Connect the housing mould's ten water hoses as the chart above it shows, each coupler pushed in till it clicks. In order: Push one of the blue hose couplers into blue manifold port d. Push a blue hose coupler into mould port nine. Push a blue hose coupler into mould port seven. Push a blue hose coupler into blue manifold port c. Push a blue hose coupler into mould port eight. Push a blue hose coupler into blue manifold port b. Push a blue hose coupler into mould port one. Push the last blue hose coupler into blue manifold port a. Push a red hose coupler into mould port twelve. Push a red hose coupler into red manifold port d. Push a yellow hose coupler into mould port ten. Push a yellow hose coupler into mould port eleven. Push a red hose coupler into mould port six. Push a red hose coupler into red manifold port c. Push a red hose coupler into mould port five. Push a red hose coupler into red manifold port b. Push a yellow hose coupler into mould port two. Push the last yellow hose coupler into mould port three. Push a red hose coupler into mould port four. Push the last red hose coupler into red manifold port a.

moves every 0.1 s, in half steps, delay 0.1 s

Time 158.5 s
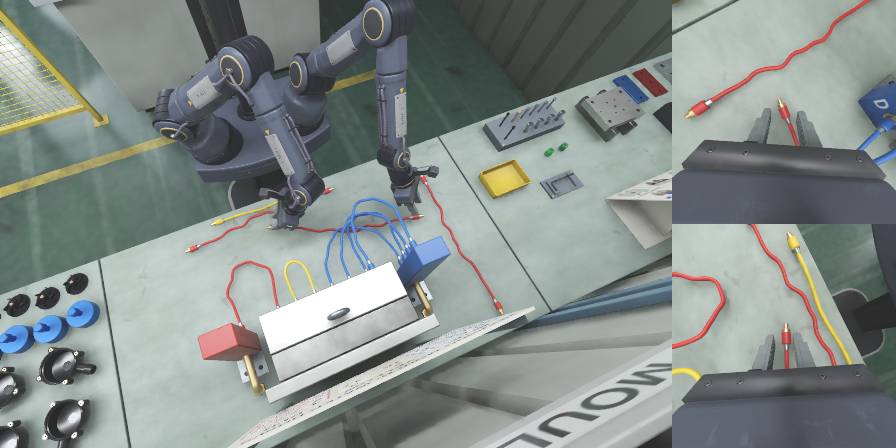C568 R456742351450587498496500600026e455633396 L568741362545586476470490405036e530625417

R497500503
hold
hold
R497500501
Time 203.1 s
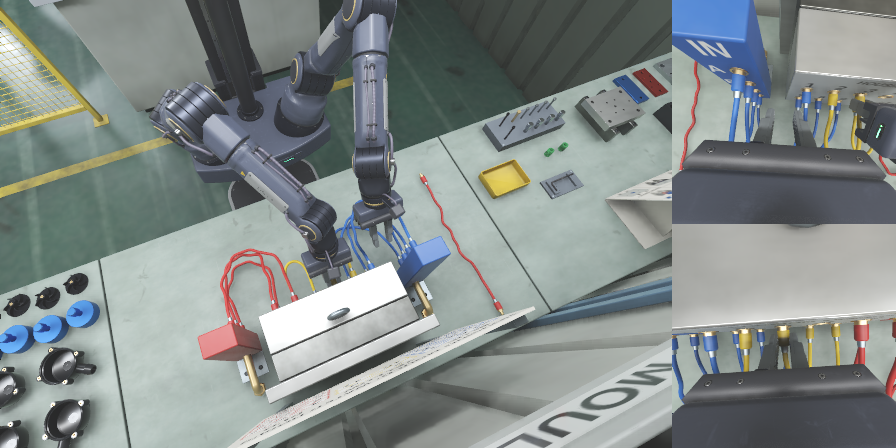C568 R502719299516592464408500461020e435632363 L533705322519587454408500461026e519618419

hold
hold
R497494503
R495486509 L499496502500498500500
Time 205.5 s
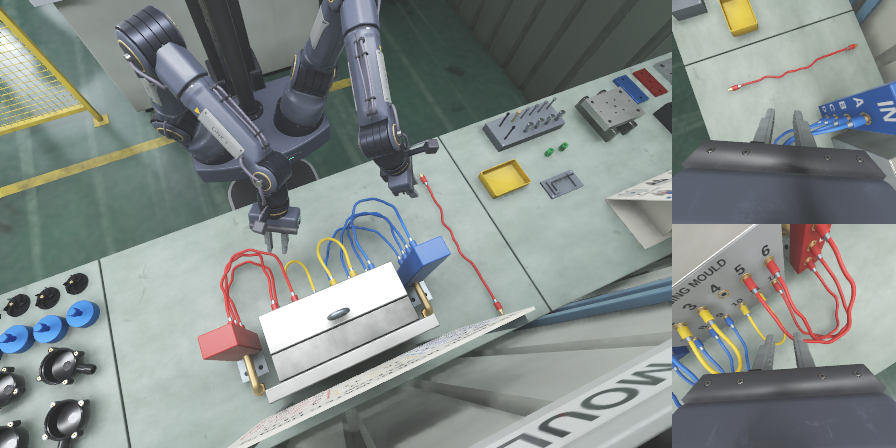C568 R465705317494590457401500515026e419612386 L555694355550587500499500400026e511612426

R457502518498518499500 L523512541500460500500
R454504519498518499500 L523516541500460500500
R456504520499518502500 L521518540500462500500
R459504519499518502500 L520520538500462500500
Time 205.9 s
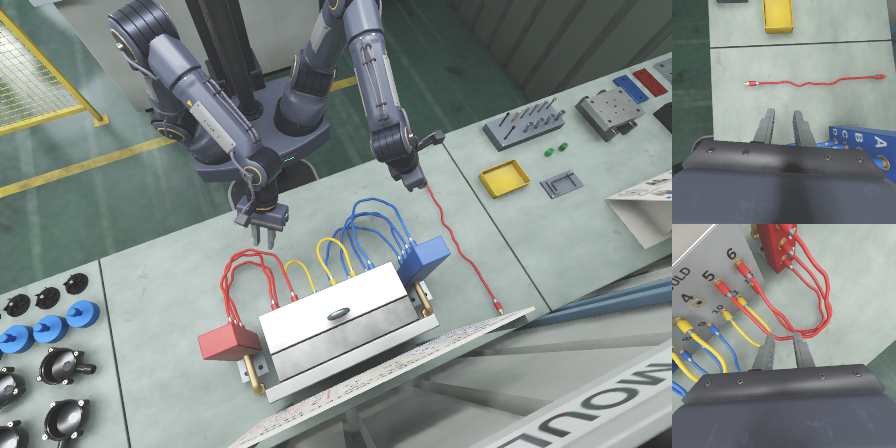C568 R456706321488590457404501528026e416610390 L560697363548587514527500404026e511613424

R457506518497520501500 L522524538500460500500
R457510518497520501500e487496507 L518526535500462500500
R456510520500518500500e488496505 L518526535501462498500
R457510518500518500500e492496506 L517528533501462498500
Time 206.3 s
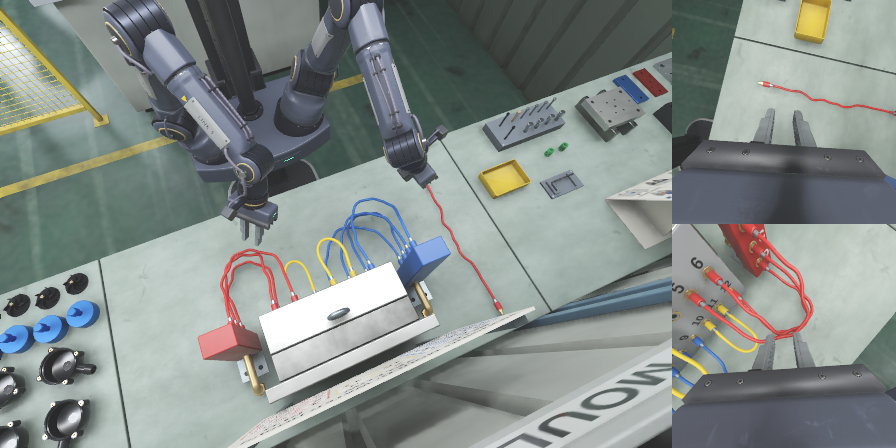C568 R448708324482589458409500541026e413609392 L564703371542587526553500415026e512615420

R459512519497518501500e498498508 L517530533500460500500
R461516519497518501500 L517532533500462500500
R461516519499518502500 L516532530500462500500
R459516519499520502500 L514534529500460500500
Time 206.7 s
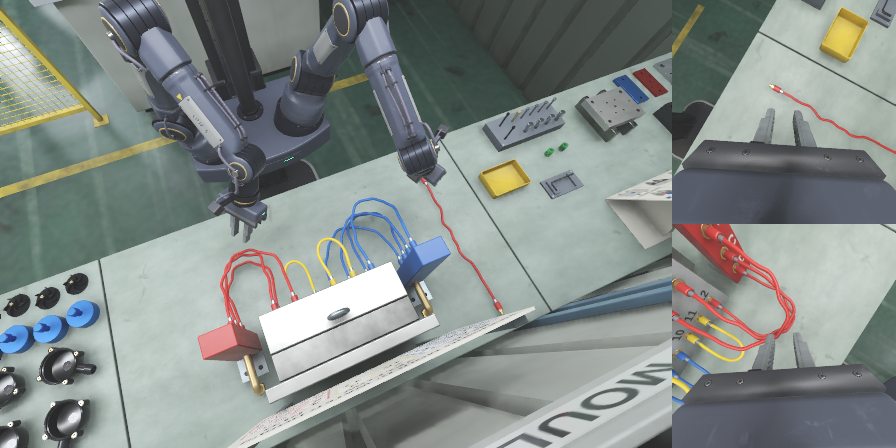C568 R439711328476589460415500552026e412608394 L568709377533587537575500434026e514618414

R459518517499520502500 L514534528500462500500
R461520517498518499500 L514536528500462500500
R461522517498518499500 L513538527500460500500
R461522517499518502500 L511536524498460499500
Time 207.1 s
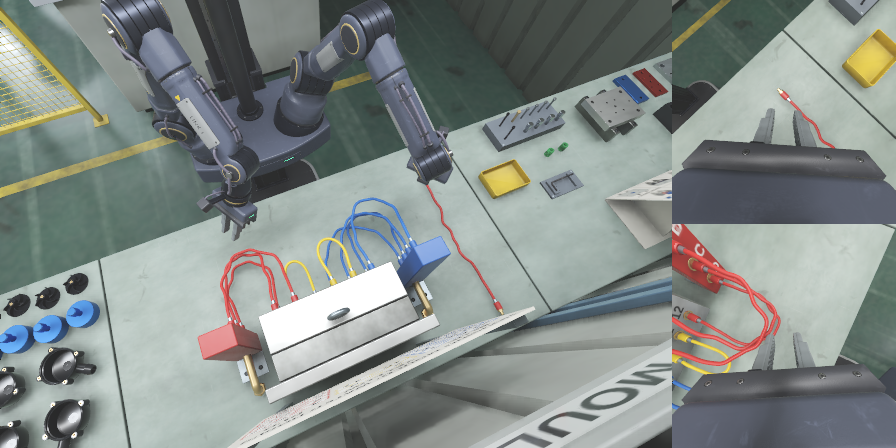C568 R431715331470588463423500563026e412608395 L572717383521587545590500457026e518622409

R464522516499518502500 L511536524498462499500
R461524517499518502500 L511538524500462500500
R464524516497518501500 L512540523500462500500
R466526515497518501500 L510540522500462500500
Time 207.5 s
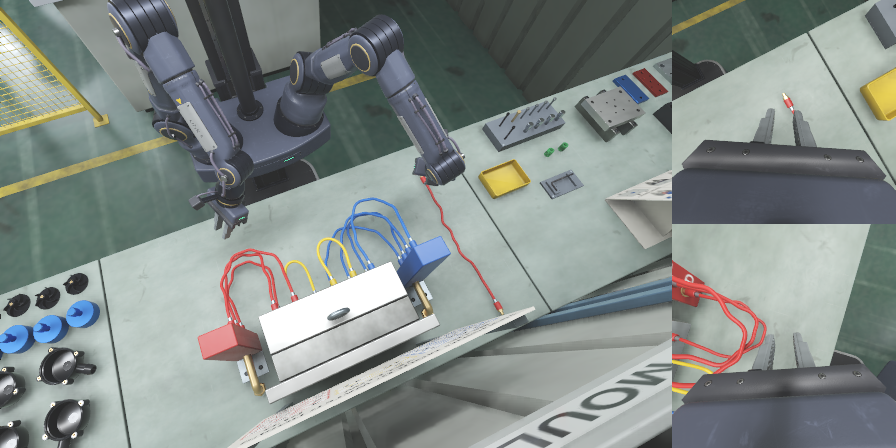C568 R424720334465588467432500573026e415609395 L574725388508587549599500484026e523628404

R466528517500520500500 L510540522500462500500
R466528517500520500500 L509540519500462500500
R466528515499518502500 L509540519500462500500
R469528513499518502500 L509540519500462500500
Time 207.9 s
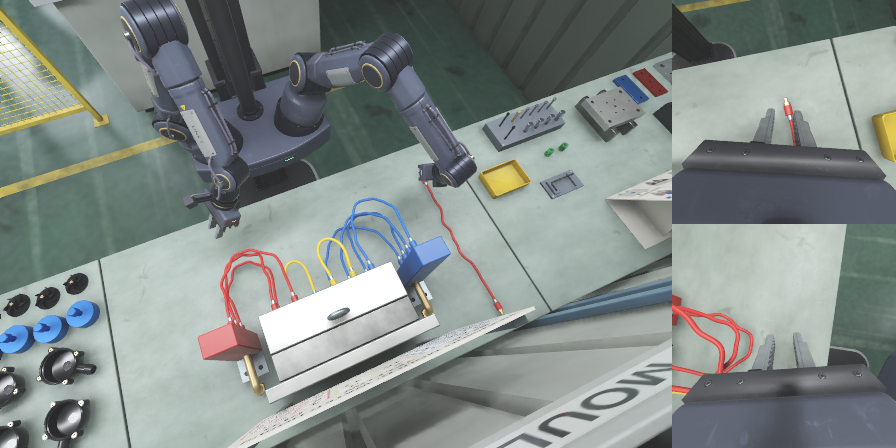C568 R417726337460587472442500582026e419610394 L577734392493586550599500512026e529635401

R473528513500516500500 L507536517498464499500
R477524512500512500500 L505530512498470499500
R482516509500510500500 L503522509500480500500
R487510507 L502512507501488498500
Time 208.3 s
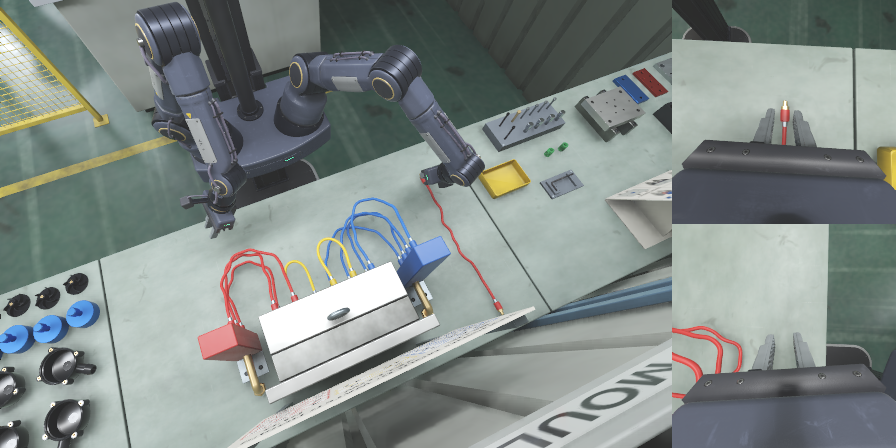C568 R412731339456587476451500587026e425613392 L578742395482587546593501536026e535642399

R492504504500504500500 L499504504
L497500503500498500500
L497498501
hold
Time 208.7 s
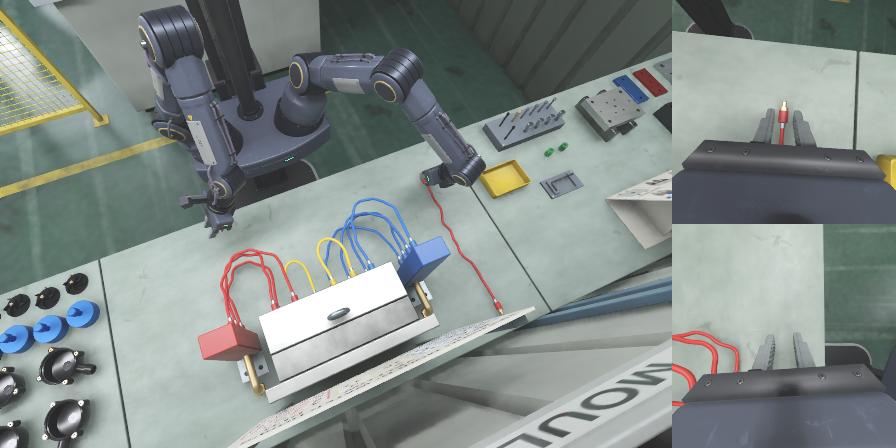C568 R411732340456587477454500589026e426614391 L579743395480586546592500539026e537644399

L498500499
L497512501
L497526501
L497538501498502499500
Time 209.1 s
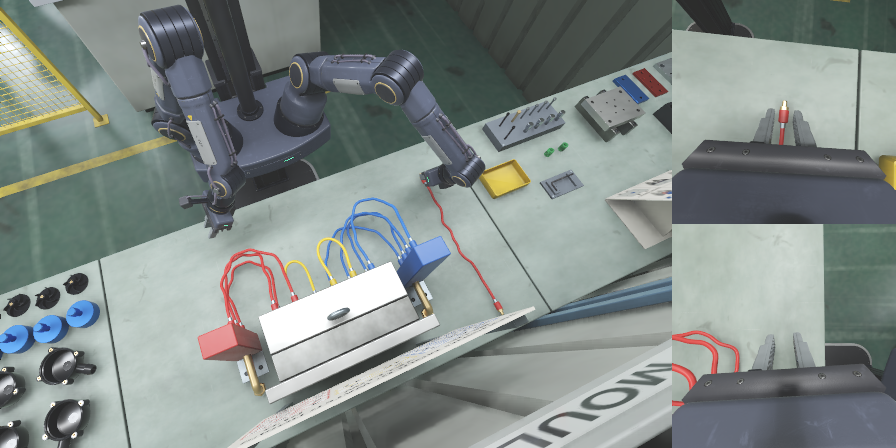C568 R411732340456587477454500589026e426614391 L579745395480586546592500539026e537645399

L498542499
L496534501
L497524501
hold
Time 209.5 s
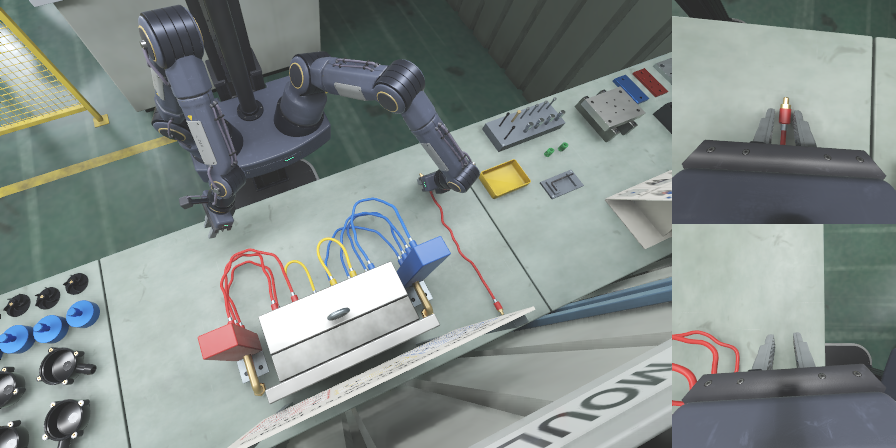C568 R411732340456587477454500589026e426614391 L578753395481587546592500538026e539649397

L498502499
L498502499500500500474
hold
hold
hold
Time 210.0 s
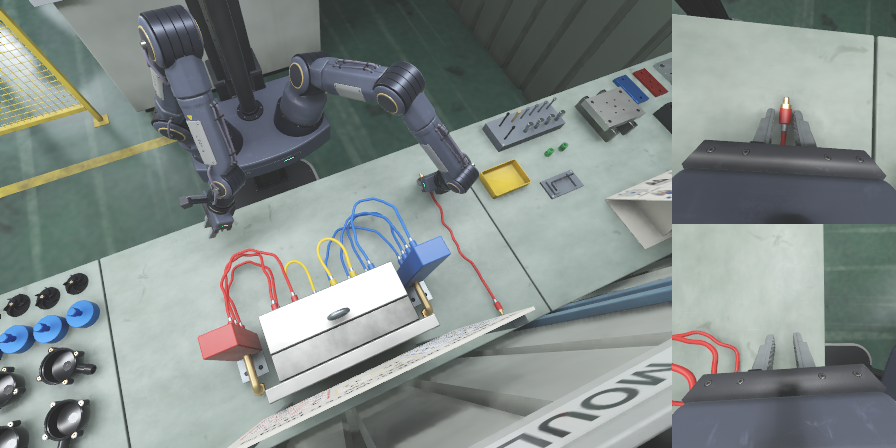C568 R411732340456587477454500589026e426614391 L578753395481587546592500538026e539650396

hold
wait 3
L497494501
L497484503498502499500
L498464506499508497500
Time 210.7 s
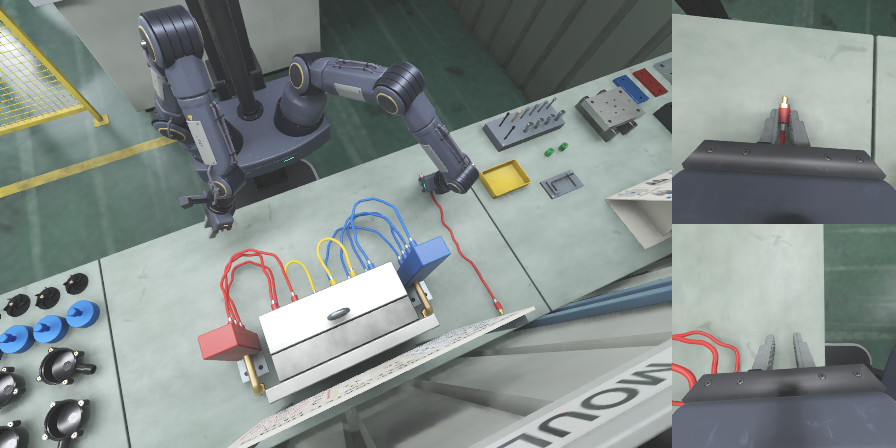C568 R411732340456587477454500589026e426614391 L579753395481587546592500538015e539650396

L501448511499516496500e482456517
L502434515500524494500e473444525
L504428520499530491500
L504424520497534491500
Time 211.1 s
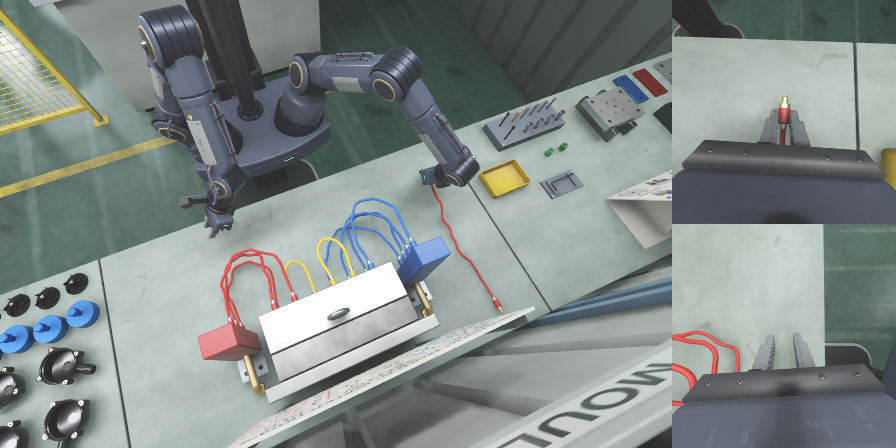C568 R411732340456587477454500589026e426614391 L579744397488587547596498529015e535641400

L506422523497536491500
L506424523497538491500
L505424525497538491500
L505426525495538490500
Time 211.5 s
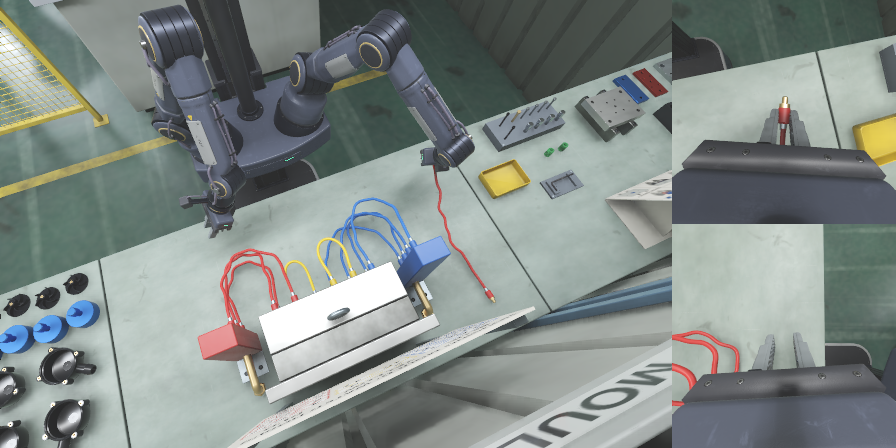C568 R411732340456587477454500589026e426614391 L581728401506589545600491503015e526627409

L506422523494538492500
L504424522494538492500
L504424522492538491500
L503422524492538493500
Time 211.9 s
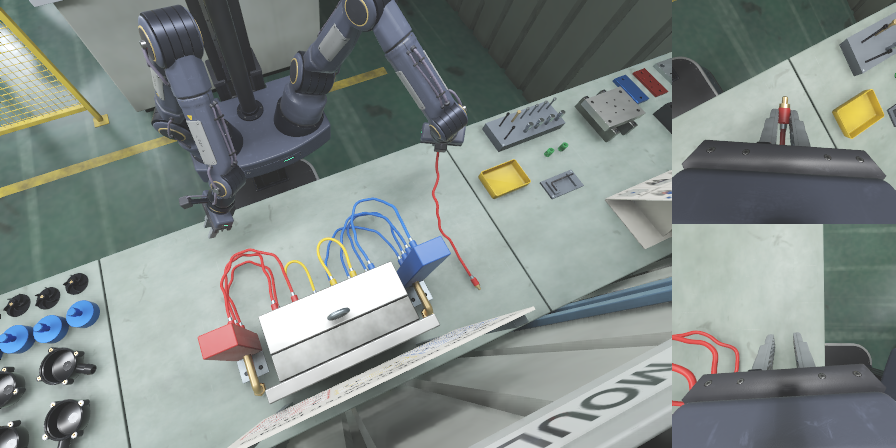C568 R411732340456587477454500589026e426614391 L582713406523590537596485476015e519615425

L501422523491536495500
L501420523491538495500
L499420523492538493500
L499422523491536495500
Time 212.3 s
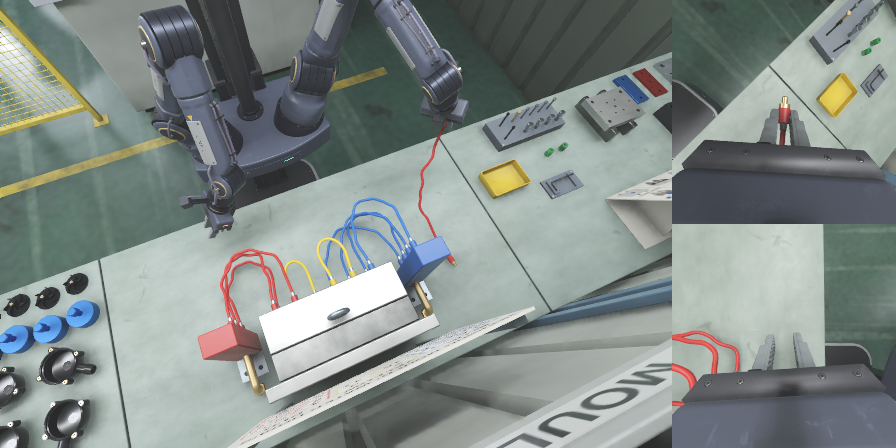C568 R411732340456587477454500589026e426614391 L583697411536590523585478452015e514610450

L499420523490538497500
L499422523490538497500
L500422521490538497500
L500424519490536497500
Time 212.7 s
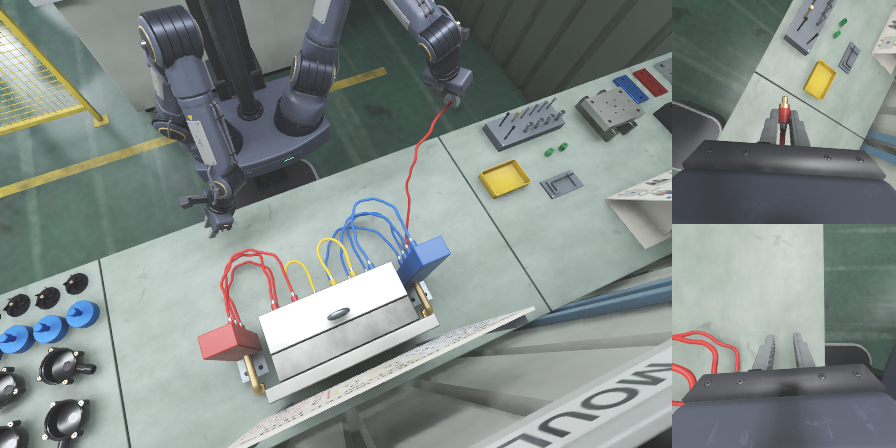C568 R411732340456587477454500589026e426614391 L583680415543590506568472432015e511613473

L499422516490534499500
L499428510494530500500
L499434504496526501500
L496442492498520499500
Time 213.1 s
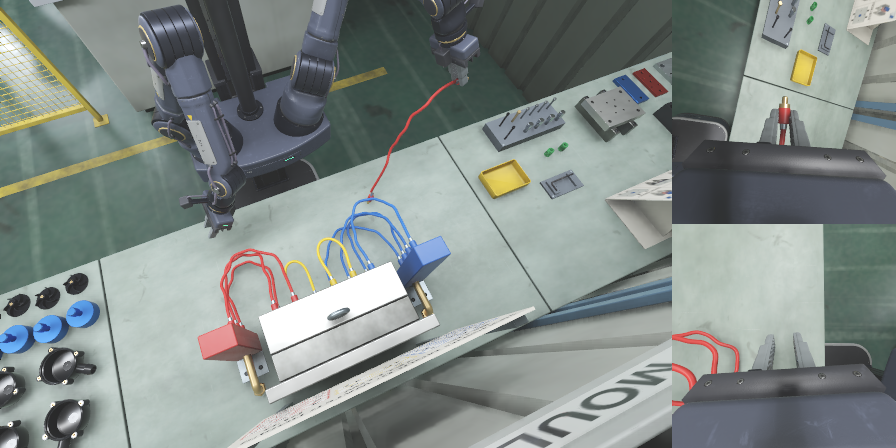C568 R411732340456587477454500589026e426614391 L583665418543589489549466420015e510618487

L494448486498516499500
L491454481500510500500
L486460477500508500500
L477464472
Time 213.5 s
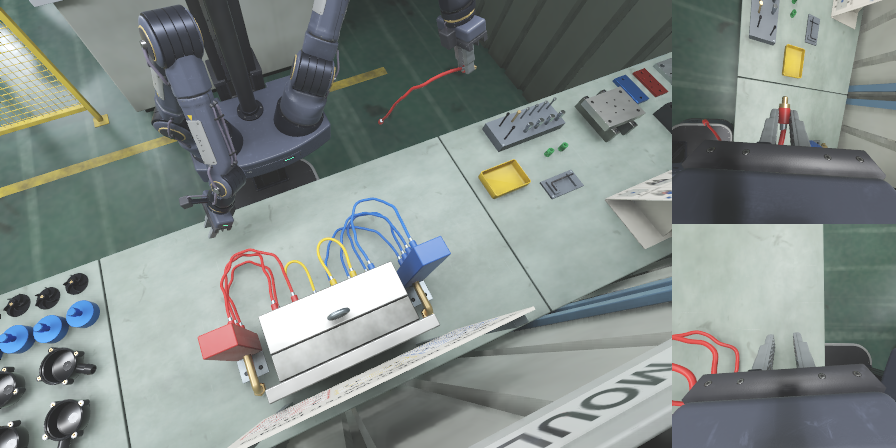C568 R411732340456587477454500589026e426614391 L583654416542589483539466415015e511618486

L469470472500502500500
L454476471500502500500
L442482471
L427488471
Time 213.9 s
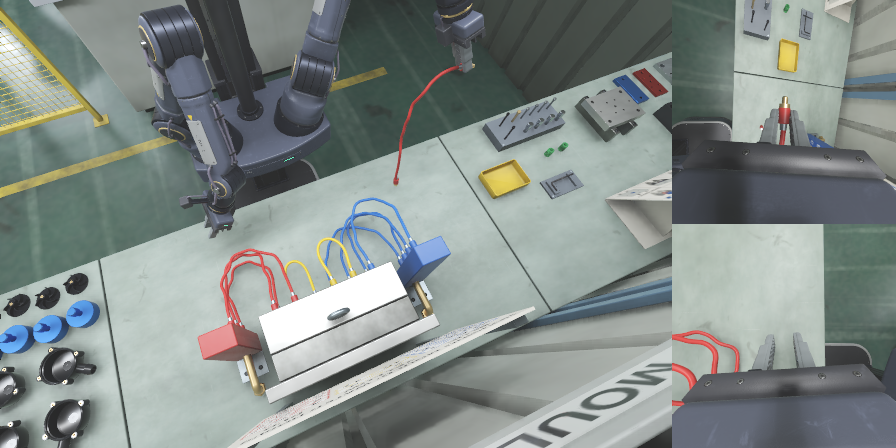C568 R411732340456587477454500589026e426614391 L577648410542589482537466413015e512617484

L418494468499500502500e510504503
L407498463
L400502458
L398504458
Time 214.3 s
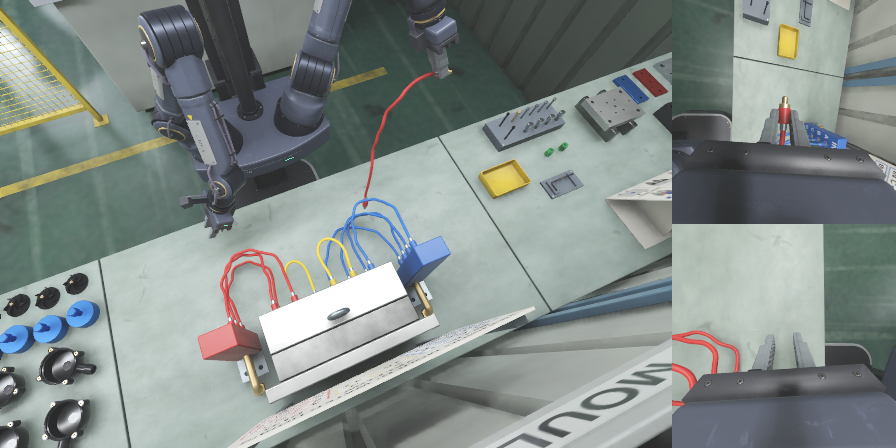C568 R411732340456587477454500589026e426614391 L561647403542589482536465413015e513617484

L394504457
L392504456
L394504457
L397502455
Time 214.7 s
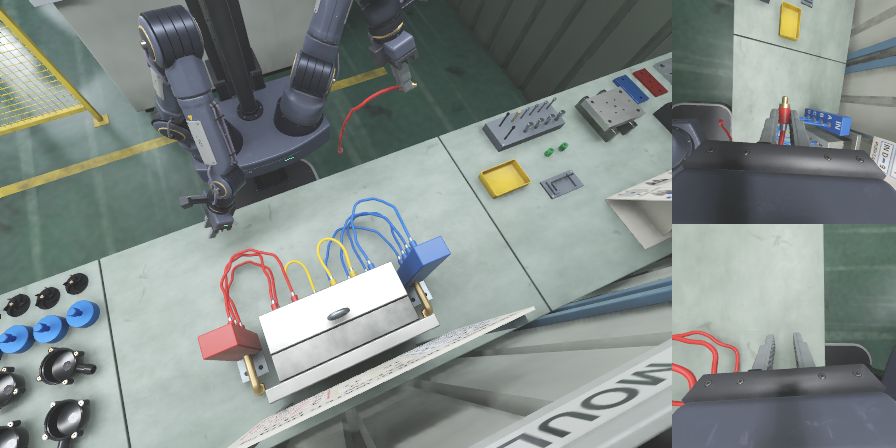C568 R411732340456587477454500589026e426614391 L540648394542589482536466413015e514616480

L402502459
L413502464
L422502469
R503500503 L434508475
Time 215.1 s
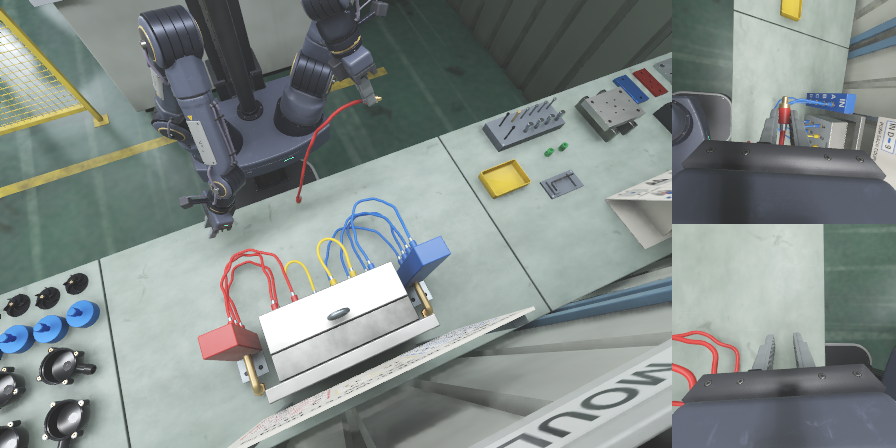C568 R411732340456587477454500589026e426614391 L520649385542589482536466413015e514612469

R509502505 L445518481502500501500
R522502511 L468536490504500499500
R535504515 L489556496507498498500
R545504518498502499500 L518572510509498499500
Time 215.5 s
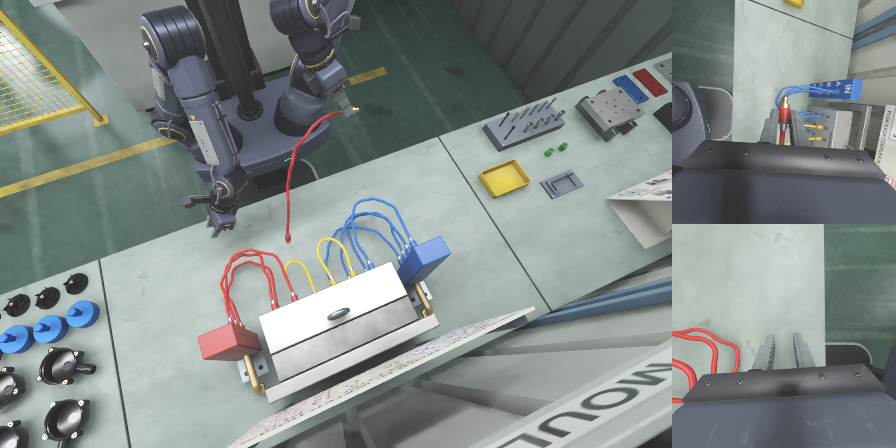C568 R413733341456587477454500589026e427614391 L509653380542589484536467413015e513610462

R550506520 L544580520511498499500
R550506522500502500500 L564578530509498499500
R546506521 L573574533509498499500
R544506520500502500500 L580572533509498499500
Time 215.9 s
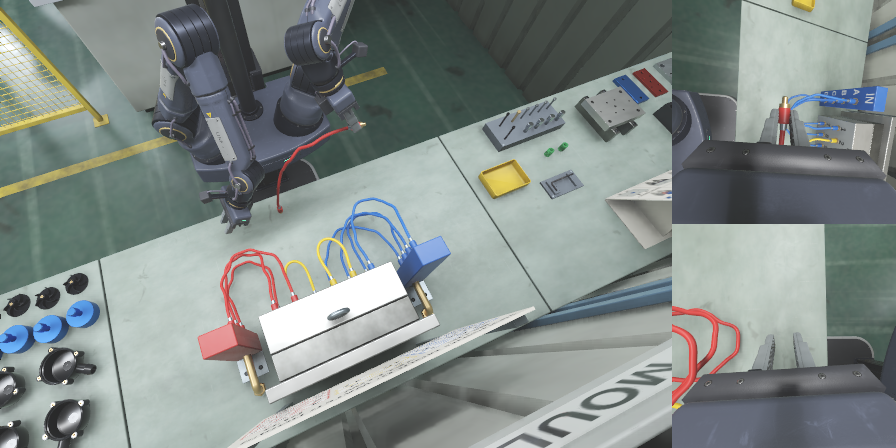C568 R423734344455587477454500589026e433616394 L517669383544590491537473411015e513610463

R545506518500502500500 L580572533509500499500
R547506519500504500500 L577574534508500496500
R547506519 L573574533508498496500
R546506521 L574576531509498497500
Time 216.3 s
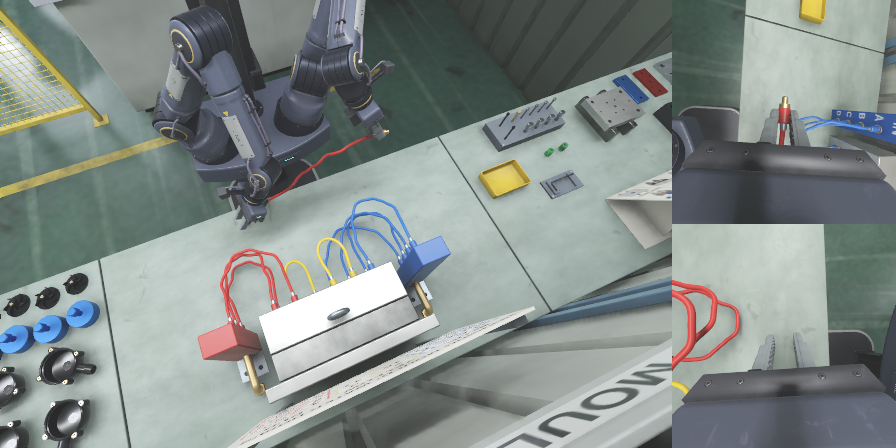C568 R433735348455586478456500590026e438619397 L534685390545589497538478410015e512611467

R546506521501502498500 L573578529509500497500
R550508520 L570580530509500497500
R552508520500502500500 L566582529509498497500
R552508520500502500500e524518503 L563584526509498497500
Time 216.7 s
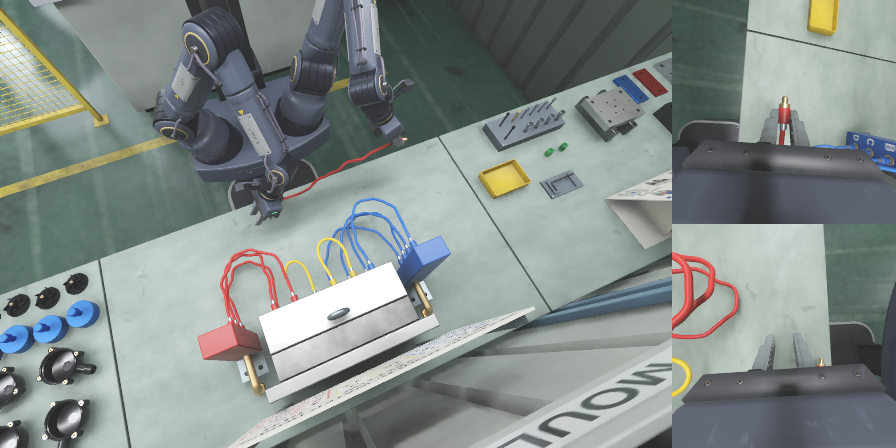C568 R444737352455587478457500590026e442621399 L550702396547588504538484409015e513610460

R552508522500502500500 L561586525512500495500
R552510522 L559590525512500495500e520512402
R556512524501502498500 L557592524512500495500e526522391
R556512522501504498500 L552592520510500495500
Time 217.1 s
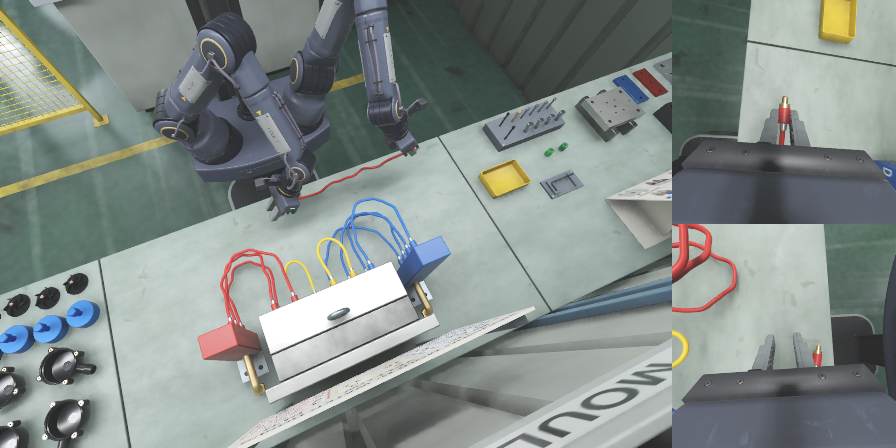C568 R455739357454586479458500591026e448625401 L563721402548587512539491408015e517611443

R557512524 L547592519509500497500
R554512523500502500500 L541590517511500497500
R547510519 L531576514509500497500
R531508514 L520552508506500495500
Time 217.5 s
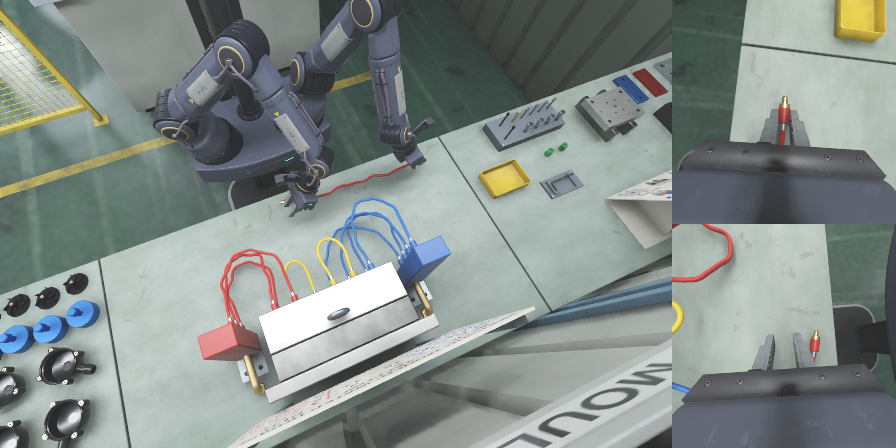C568 R467742361454586480460500592026e454631403 L574741406550584519539498408015e524620420

R518504510 L511534505503500497500
R507502504 L504514501
hold
R497498501500502500500 L497498501500500500500
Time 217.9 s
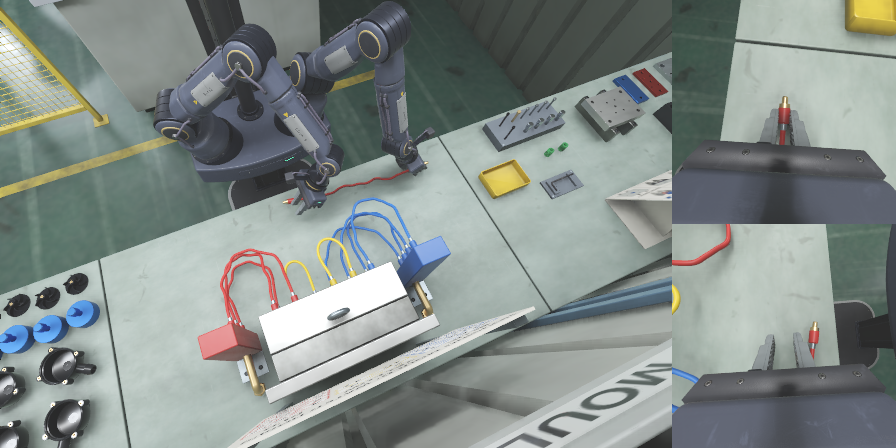C568 R473743363454586480460500592026e456633404 L577749407552583521539500408015e527626411

R497498501 L497498501
hold
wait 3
L496496499
hold
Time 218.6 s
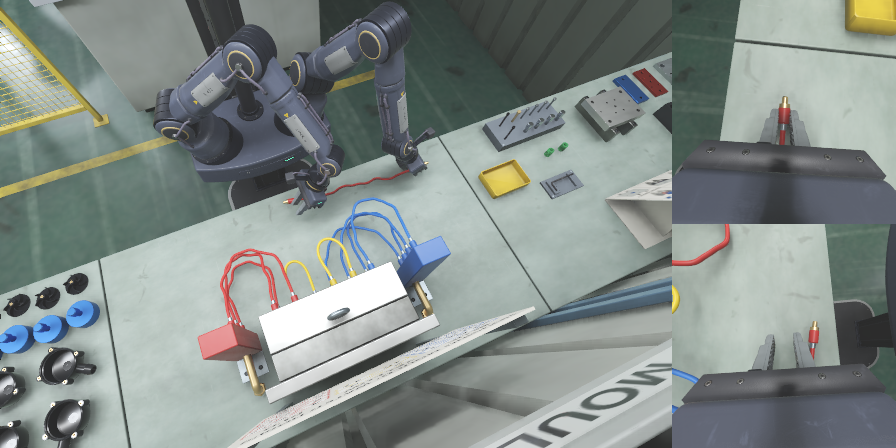C568 R473743363454586481461500592026e456634403 L577749407552583522539500408015e527626411

hold
hold
R492504512500506500500
R485512527500512500500
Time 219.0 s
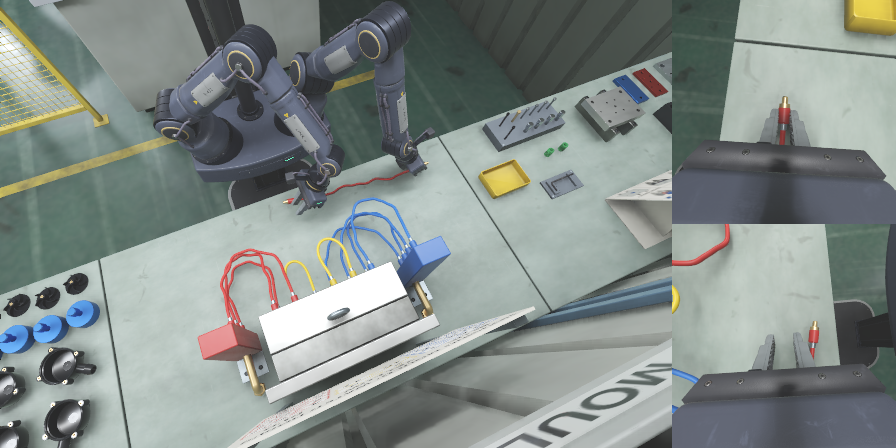C568 R473743363454586481462500592026e456634403 L577749407552583521539500408015e527626411

R476520545500520500500
R471526552501524498500
R478532545501520498500
R484534531500514500500
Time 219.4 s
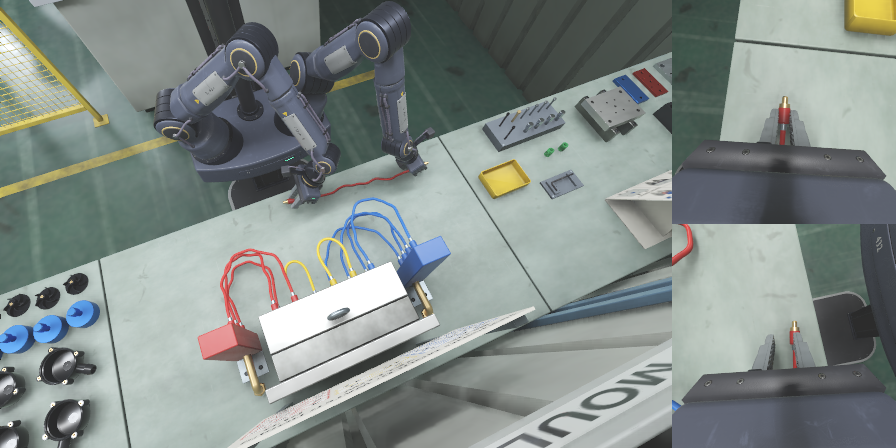C568 R468748372452587488475500597026e457634406 L577749407552583522539500408015e527626411

R491530514
R494520505
R497510501
hold
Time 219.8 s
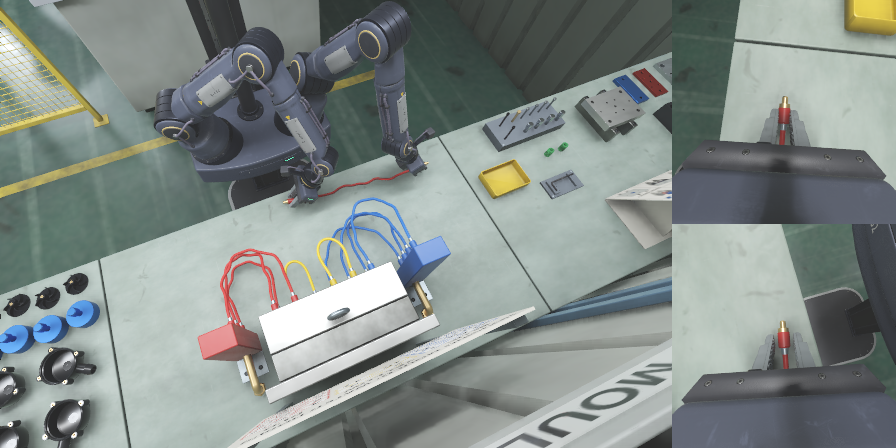C568 R467753375451586490479500598026e460637407 L577749407552583522539500408015e527626411

R497502501500500500474
hold
hold
hold
hold
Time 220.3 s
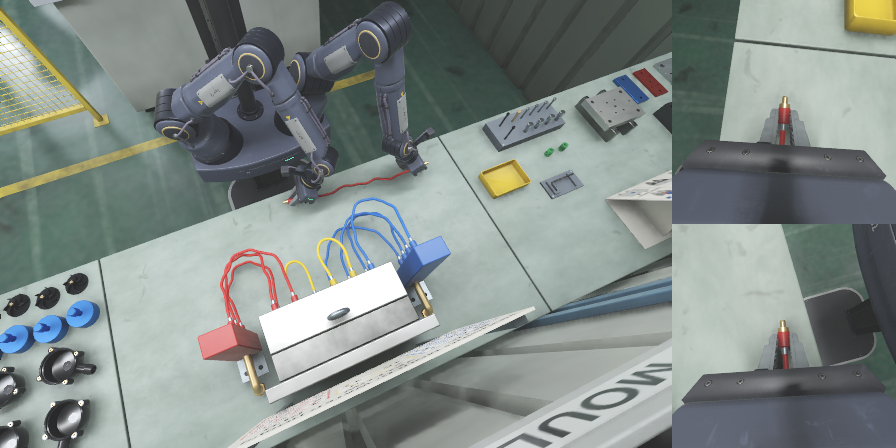C568 R467753375451586489479500598015e460638407 L577749407552583522539500408015e527626411

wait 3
R499496502 L496496501
R502486501 L494492500
R503470497501496498500 L485480493500504500500
R501456490501490498500 L478466485500508500500
R496446480498482499500 L467448471500516500500
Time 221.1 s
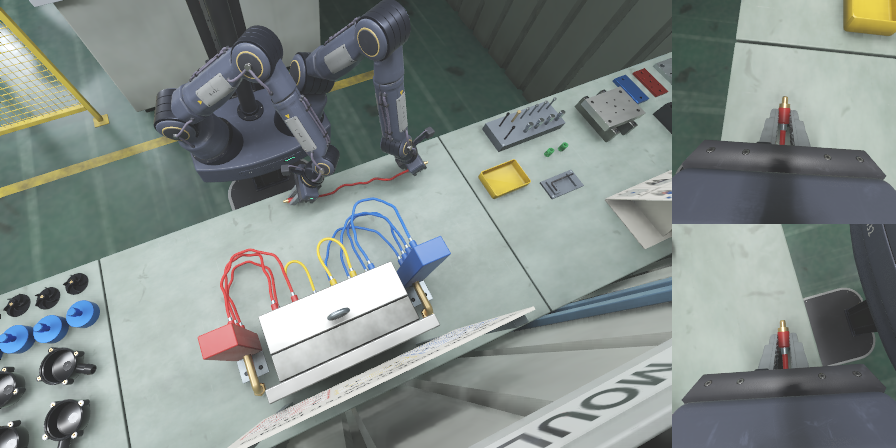C568 R468750375451587489478500598015e459636407 L576747406552583521538500407015e526625412

R489440467498476499500 L460434460499522502500
R482438457500470500500e455456490 L453424450499528502500
R478440449500466500500e452456485 L446420444499530502500
R475444444500464500500 L444422437500532500500
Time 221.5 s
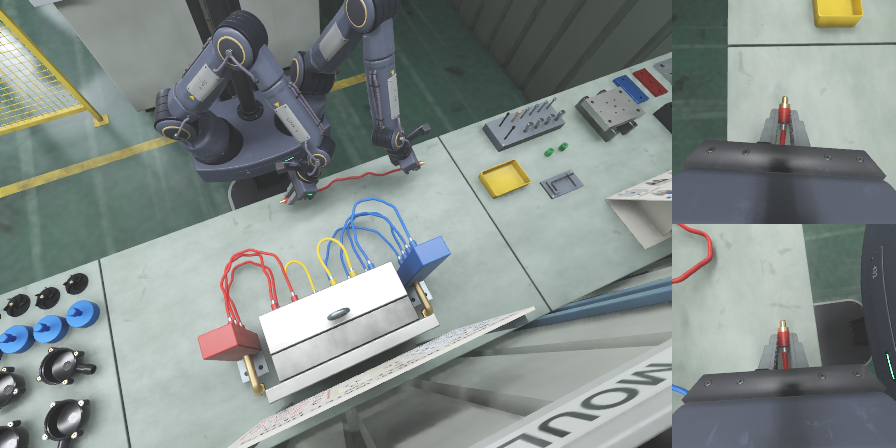C568 R466739368454587481463500593015e451628407 L568735398554583513524500403015e520616423

R472444441500462500500 L440422431499532502500
R470450441500464500500 L438430430501532503500
R471452439497464501500 L437434428499532502500
R470456436497464501500 L434440423500532500500
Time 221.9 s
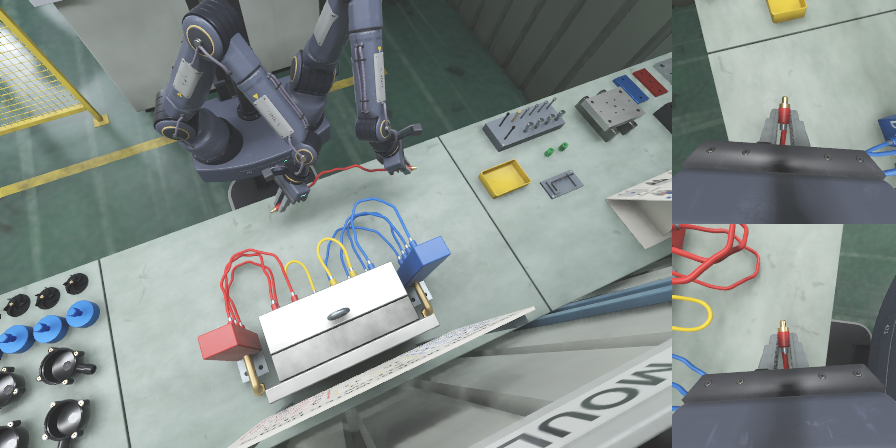C568 R461727356461587470439500580015e440619404 L556719384554584500500500400015e515611435

R468458436500462500500 L431444420499534502500
R468462436500464500500 L429452419499534502500
R466462433500464500500 L427454419499532502500
R466466433498462499500 L426460416500532500500
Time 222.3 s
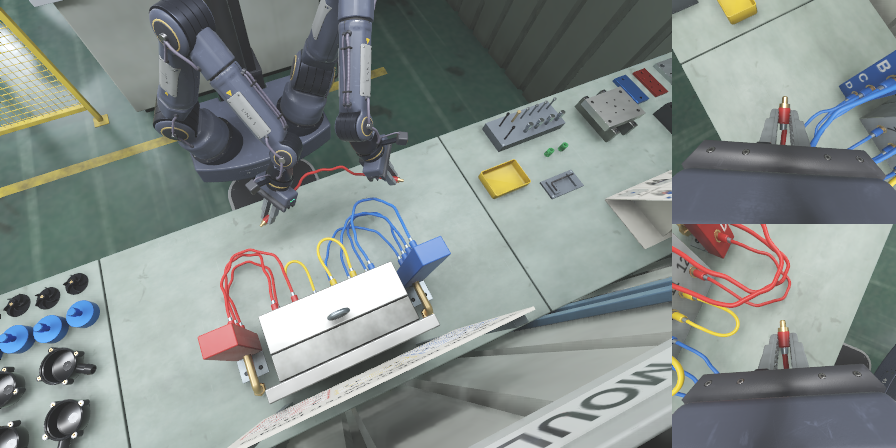C568 R454719342470587460420500561015e428613399 L542707368552584487476500403015e512610437

R465468431498462499500 L424466414499534502500
R467472431500464500500 L422474413501534503500
R468474429500464500500 L424478414501534503500
R468476427500464500500 L422486413500532500500
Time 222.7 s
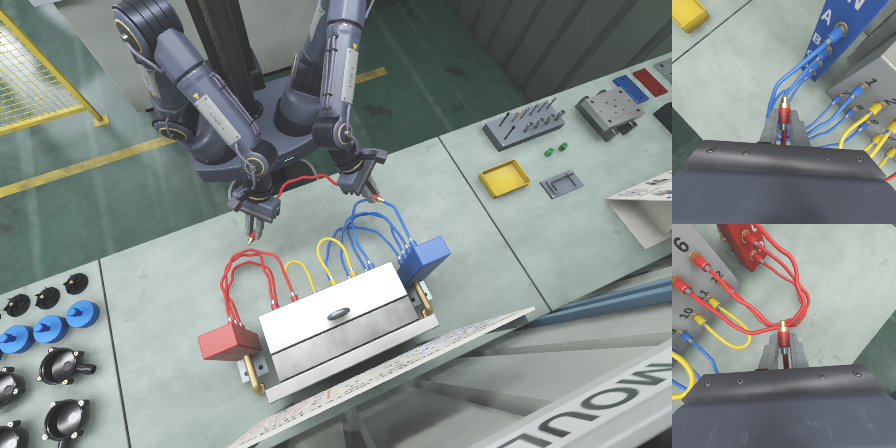C568 R448713328482587454407500537015e415609394 L527700349547585476454500411015e509610430

R468478427498462499500 L420492412499534502500
R469480425498462499500 L419500410499534502500
R473482427500462500500 L424508414499534502500
R476482423500462500500 L424518414499534502500
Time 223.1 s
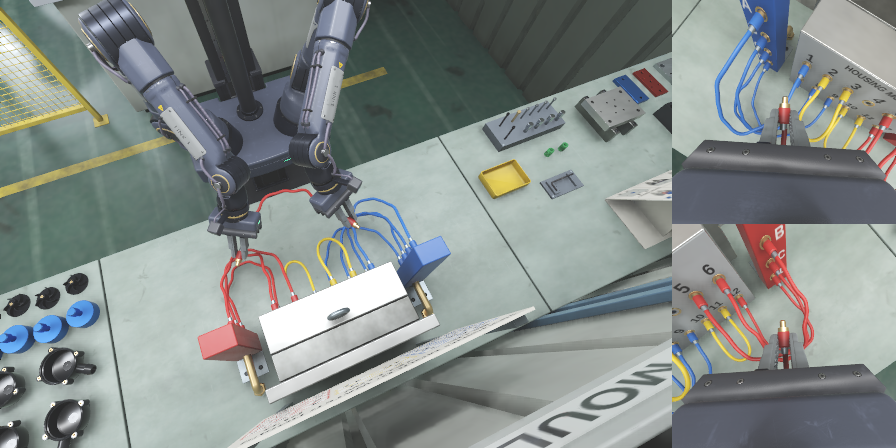C568 R441708312495587450401500511015e404609387 L511699331539586466434500425015e506613418

R478486424500462500500 L426528416499534502500
R480486423500462500500 L431544424500532500500
R484488422498462499500 L436556430500532500500
R490490430498466499500 L449560442500530500500
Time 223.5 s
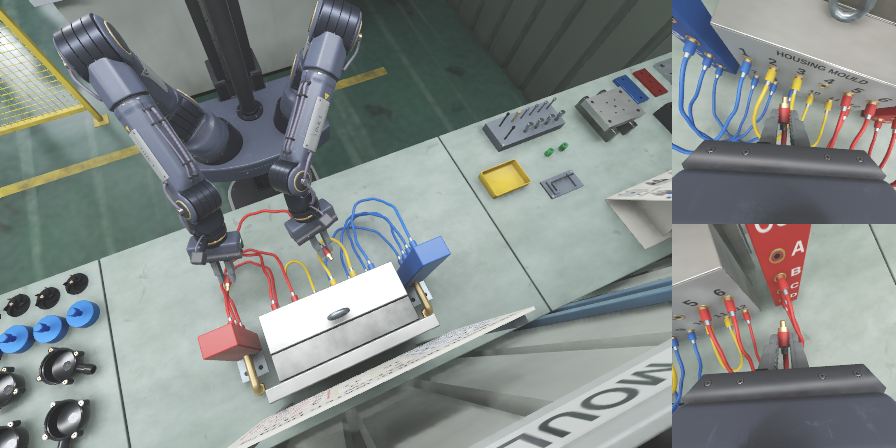C568 R437706295508587451401500484015e395611378 L495705313529586459418500443015e501620404

R495492442498472499500 L459560456499526502500
R500492460500480500500 L475546473499520502500e505532464
R502494473500486500500 L487530488500512500500e507522477
R504496489500492500500 L495514496500506500500
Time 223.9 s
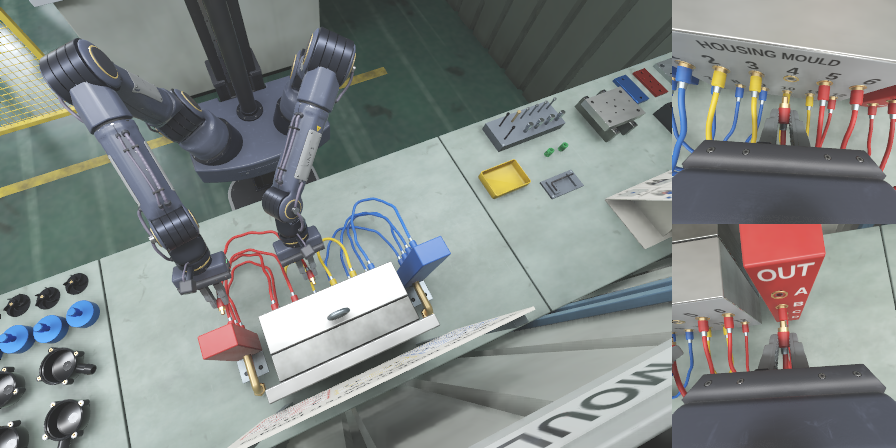C568 R435704283518587453407500464015e390615369 L486717303521587455409500459015e499627393

hold
hold
hold
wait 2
R503498505 L505498504
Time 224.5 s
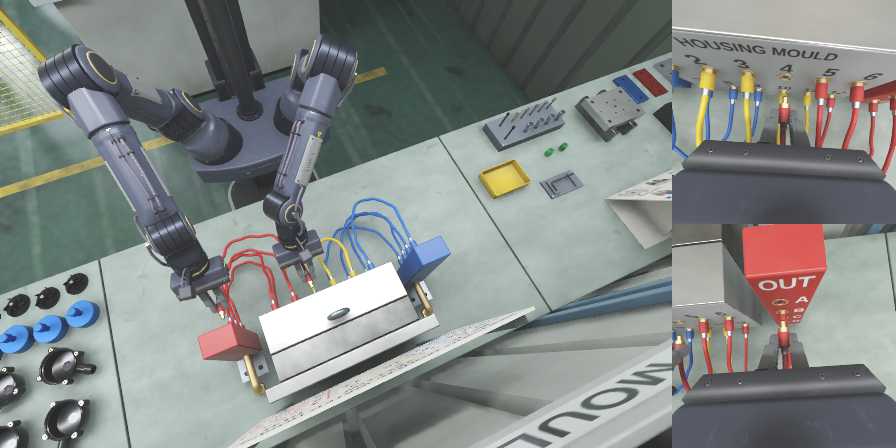C568 R435704281520587454408500461015e389616368 L485719302520587454408500461015e500629392

hold
hold
hold
R504498493 L502498492
R508498481 L507498483
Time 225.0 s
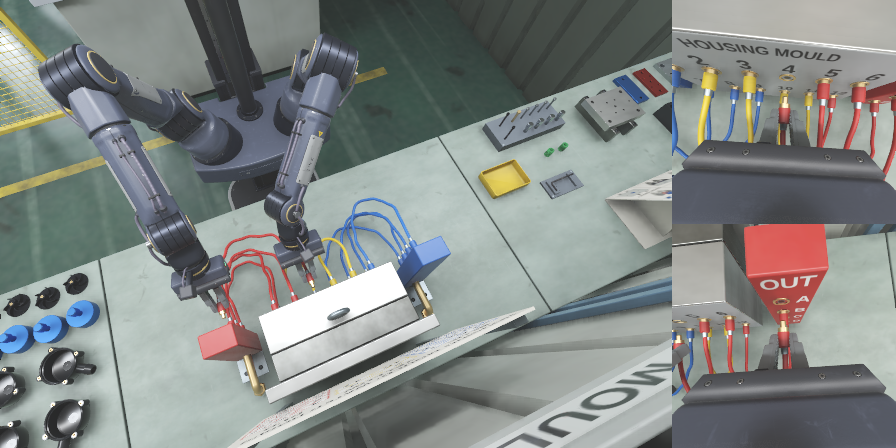C568 R436704281520587454408500461015e389616368 L486719302520587454408500461015e500629392

R513498473 L513498473
R514498469 L513498471
R515498473 L513498473
R511498478 L511498478
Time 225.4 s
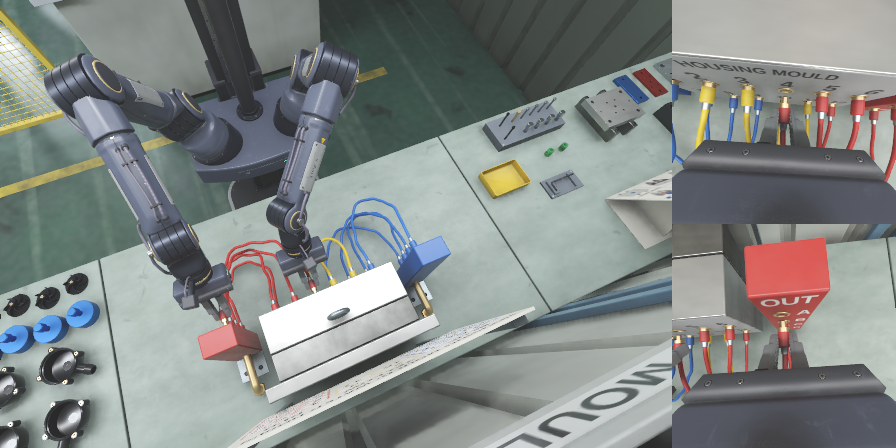C568 R438704276520587454408500461015e392618364 L488719297520587454408501461015e501632389

R508496481 L508498481
R512498476 L512498476
R512498476 L512498476
R512498476 L512498476
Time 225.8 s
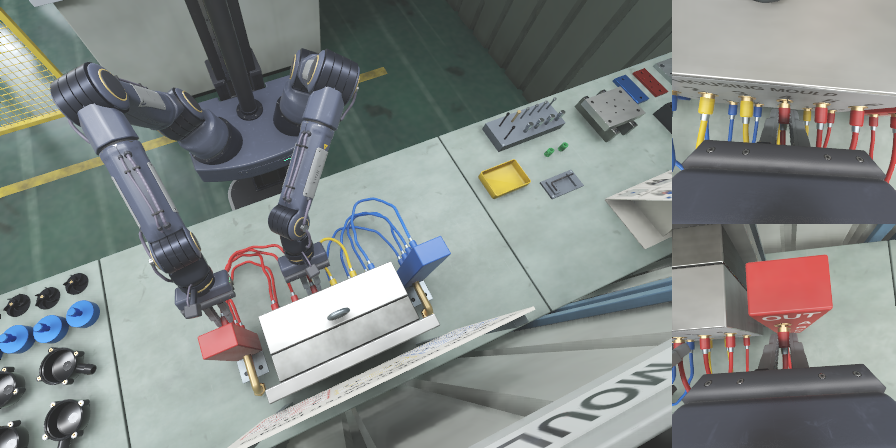C568 R439704273519588455408500461015e393620361 L489719294520587456408501461015e501635387

R508498481 L510498480
L507498483
hold
hold
R505498489 L505498489
